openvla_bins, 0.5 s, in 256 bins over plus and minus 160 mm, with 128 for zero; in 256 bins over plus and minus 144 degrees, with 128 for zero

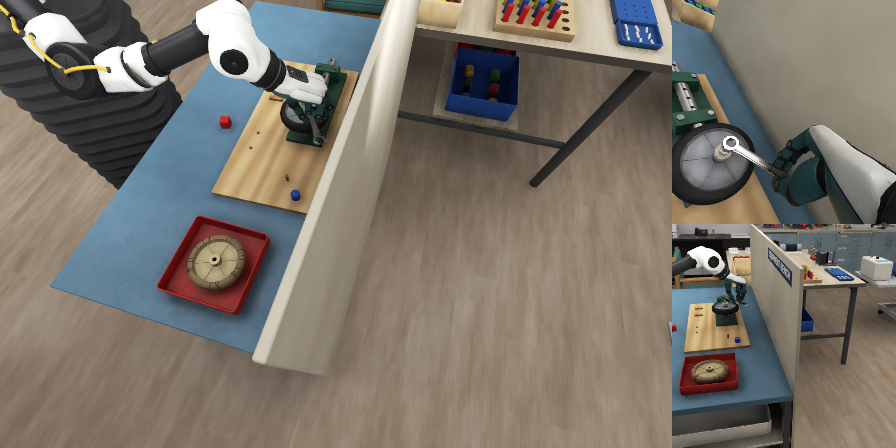R -52 -237 679, 9 45 89, 96 -26 4, 9, tips 15 32 124, 24 56 126, 6 57 125, -10 43 56, -22 41 51. Base. Camera 647, -2 -45 -89

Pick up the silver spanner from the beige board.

129 134 139 128 128 128 0 128 128 128 128 128 128 128 128 128 128 128 128 128 128 128 128 128 128
